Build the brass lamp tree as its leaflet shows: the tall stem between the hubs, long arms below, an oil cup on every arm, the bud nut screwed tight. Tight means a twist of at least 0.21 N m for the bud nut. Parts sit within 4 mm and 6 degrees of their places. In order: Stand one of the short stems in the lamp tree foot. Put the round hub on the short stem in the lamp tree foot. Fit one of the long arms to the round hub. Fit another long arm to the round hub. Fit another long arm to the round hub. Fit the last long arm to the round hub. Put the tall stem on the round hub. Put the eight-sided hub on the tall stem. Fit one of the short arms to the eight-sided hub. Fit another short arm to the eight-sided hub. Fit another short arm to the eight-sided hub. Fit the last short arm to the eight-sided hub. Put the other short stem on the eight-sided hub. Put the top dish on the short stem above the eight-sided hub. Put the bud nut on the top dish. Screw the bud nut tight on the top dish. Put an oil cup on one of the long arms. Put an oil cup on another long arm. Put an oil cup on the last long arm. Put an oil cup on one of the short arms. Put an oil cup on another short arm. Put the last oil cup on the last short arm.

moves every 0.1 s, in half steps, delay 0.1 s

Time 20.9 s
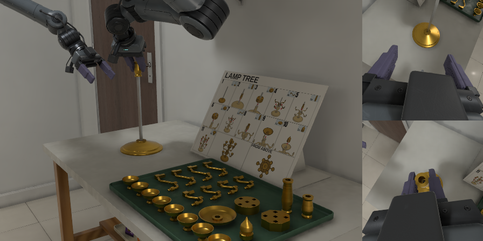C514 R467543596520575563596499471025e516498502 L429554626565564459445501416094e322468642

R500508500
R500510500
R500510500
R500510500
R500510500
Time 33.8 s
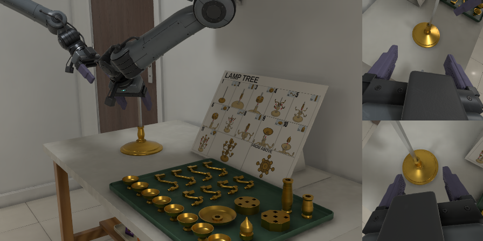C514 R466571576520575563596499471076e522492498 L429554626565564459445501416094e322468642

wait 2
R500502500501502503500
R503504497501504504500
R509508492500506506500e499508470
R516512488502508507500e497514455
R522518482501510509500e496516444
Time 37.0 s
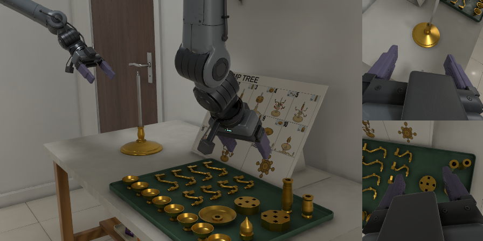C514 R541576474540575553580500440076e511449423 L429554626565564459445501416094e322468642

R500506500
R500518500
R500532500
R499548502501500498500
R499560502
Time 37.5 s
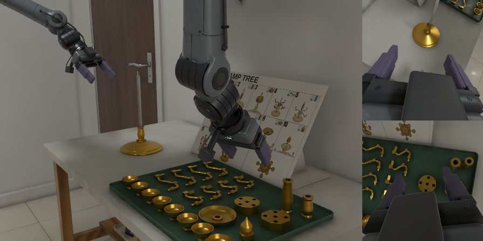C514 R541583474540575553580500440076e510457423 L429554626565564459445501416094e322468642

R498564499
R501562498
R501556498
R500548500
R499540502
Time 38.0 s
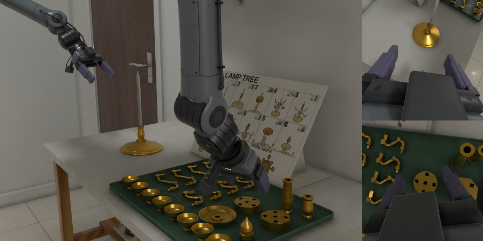C514 R541599474540574553580500440076e508473426 L429554626564564459445501416094e322468642

R499532502
R500528500
R501526498
R500522500
R500516500
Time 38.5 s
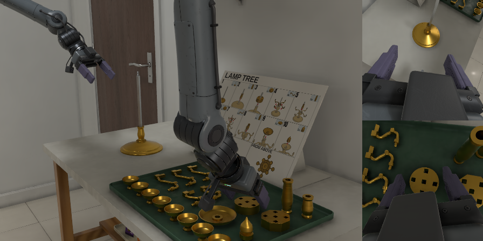C514 R541607474540574553580500440076e506479428 L429554626565564459445501416094e322468642

R500510500
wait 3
R500500500500500500460
R500500500500500500460
R500500500500500500460
hold
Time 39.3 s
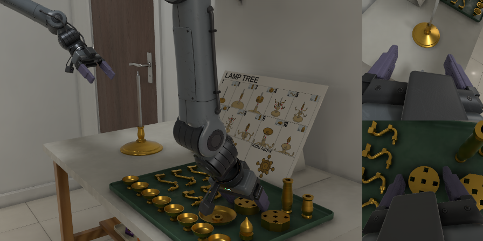C514 R541609474540574553580499440076e505482428 L429554626565564459445501416094e322468642

hold
R500500500500500500460
R500500500500500500490
R500500500500500500490
R500500500500500500490
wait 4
R500498500
R500496500
R500486500
R502472501
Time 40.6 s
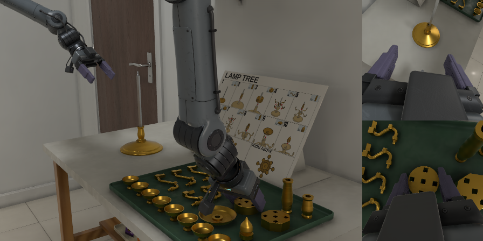C514 R541609474540575553580500440058e505481428 L429554626564564459445501416094e322468642

R504460499
R503448499
R500444500
R499446502
R496450511
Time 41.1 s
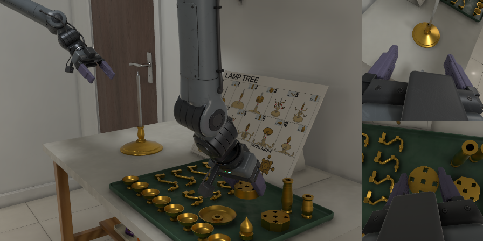C514 R541596474540575553580499440058e508468425 L429554626565564459445501416094e322468642

R493456523
R484464539
R477468554
R474472563
R470476568
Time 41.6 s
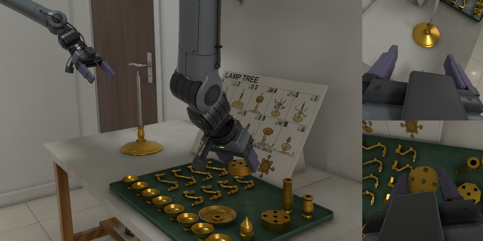C514 R537585484540575553580499440058e510461424 L429554626565564459445501416094e322468642

R468478570
R470478570
R472478569
R471478566
R470478568
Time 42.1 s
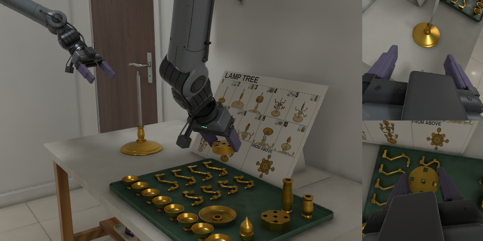C514 R529580502540575553580499440058e510464425 L429554626565564459445501416094e322468642

R472478571
R472480571
R471480566e504534520
R468478568
R470476568
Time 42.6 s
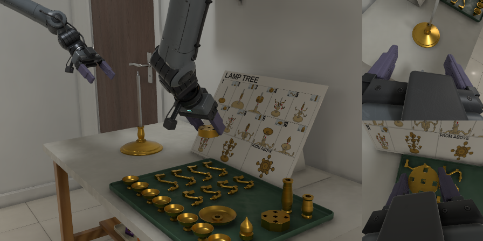C514 R521575521540575553580499440058e511472429 L429554626564564459445501416094e322468642

R469476566
R469476566
R467474565500496500500
R465470565500494500500
R465462560502490501500
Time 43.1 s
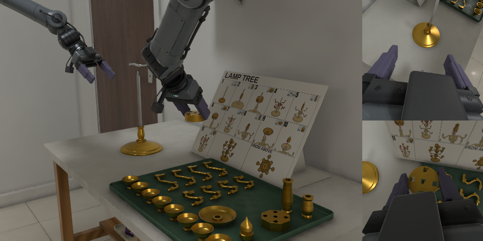C514 R512569539540575553581499441058e511483435 L429554626564564459445501416094e322468642

R459458556500486500500
R461456553500484500500e510516528
R460456555502484501500
R461454553502484501500
R459454552500482500500
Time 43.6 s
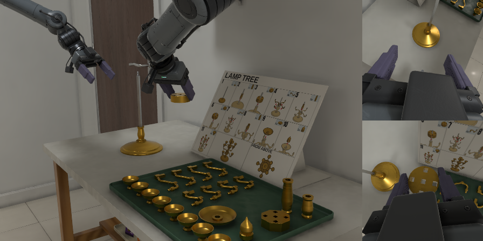C514 R500557557532574559588500453058e513491444 L429554626565564459445501416094e322469642

R459454550500482500500
R459454550500484500500
R459456552500484500500e507522557
R458456554500484500500
R460458555500484500500
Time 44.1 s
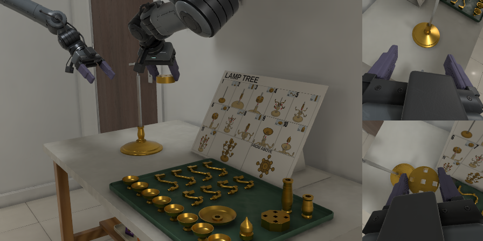C514 R490545570523575563594499467058e514495455 L429554626564564459445501416094e322468642

R458462554500484500500
R457470551500488500500
R452480552500494500500e479536594
R448490553
R449498551500498500500
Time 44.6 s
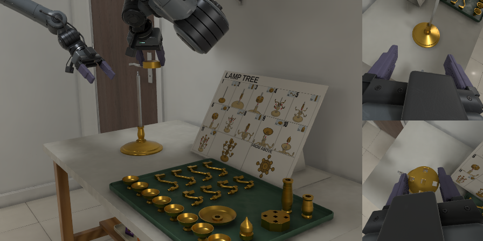C514 R477536587515574565598499478058e510508483 L429554626565564459445501416094e322468642

R455506543
R465510533
R479510521
R491510510
R497508501
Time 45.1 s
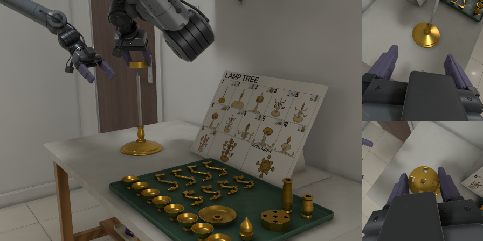C514 R467538597515574565598499479058e507510493 L429554626564564459445501416094e322468642

R500502500
hold
R500498500
hold
hold
R498500499
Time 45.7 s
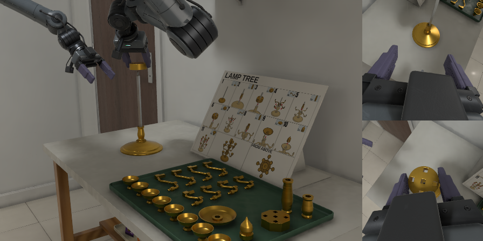C514 R467539597515574565598499479058e508509493 L429554626565564459445501416094e322468642

R499502497
R499502497
R499502497
hold
hold
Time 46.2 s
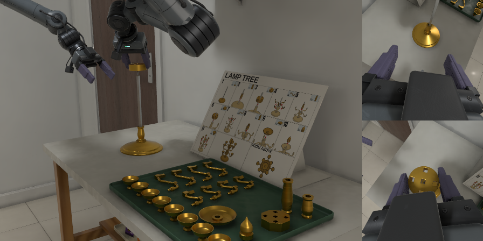C514 R466540596515575565598499479058e509508492 L429554626565564459445501416094e322468642

hold
R501500498
R501502498
R500502500
R500504500
R500504500
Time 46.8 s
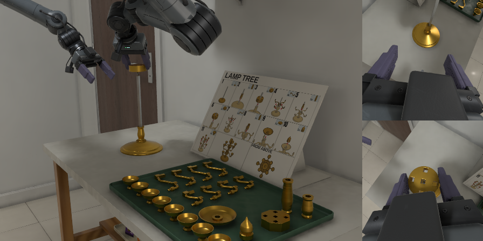C514 R467541596515574565598499479058e510507492 L429554626565564459445501416094e322468642

R501504498
R501506498
R500504500
R500504500
R500504500
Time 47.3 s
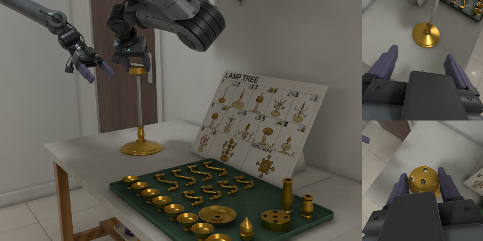C514 R467543596515574565598499479058e512505492 L429554626565564459445501416094e322468642

R500506500
R500506500
R502504501
R500504500
R500504500
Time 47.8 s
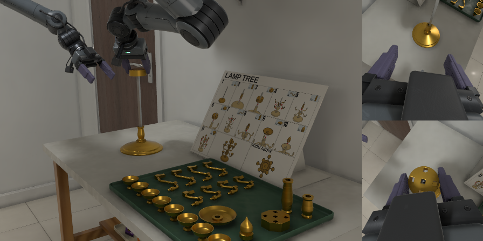C514 R467545596515574565598499479058e514503492 L429554626565564459445501416094e322468642

R500506500
R500506500
R501504498
R501506498
R500508500e506492506
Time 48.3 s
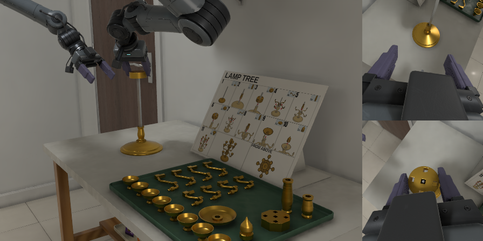C514 R467547596515574565598499479058e515502493 L429554626565564459445501416094e322468642

R500510500
R500508500
R499508497
R501508498
R501510498
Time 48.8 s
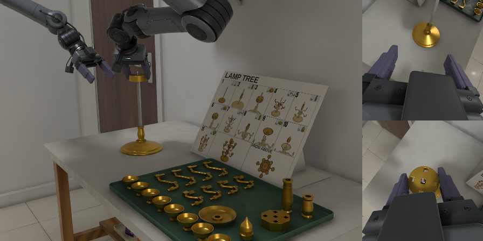C514 R467549596515574565598499479058e517500494 L429554626565564459445501416094e322468642

R501510498
R500510500
R500510500
R500510500
R500508500
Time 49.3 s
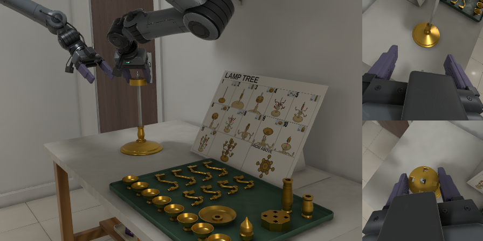C514 R467553596515574565598499479058e518499495 L429554626565564459445501416094e322468642

R500508500
R500508500
R500508500
R498510499
R500510500
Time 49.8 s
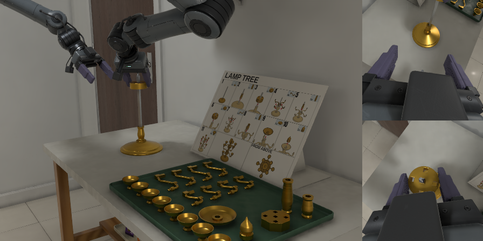C514 R467556596515574565598499479058e518498495 L429554626565564459445501416094e322468642

R500510500
R500508500e502494507
R500508500
R500508500
R499510497
